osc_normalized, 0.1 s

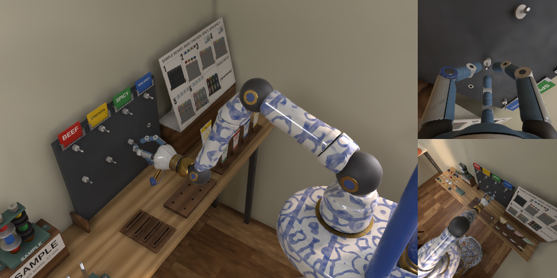R 755 48 186, 100 -6 -4, 4 0 100, 24, tips 0 -21 146, 17 10 146, -17 10 146. Base. Camera 38 791 1088, 39 -65 -65, -86 -51 0

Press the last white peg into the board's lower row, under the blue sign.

[-0.011, -0.001, -0.004, 0.000, 0.000, 0.000, 0.64, 0.000, 0.000, 0.000, 0.000, 0.000, 0.000, 0.000, 0.000, 0.000, 0.000, 0.000, 0.000]
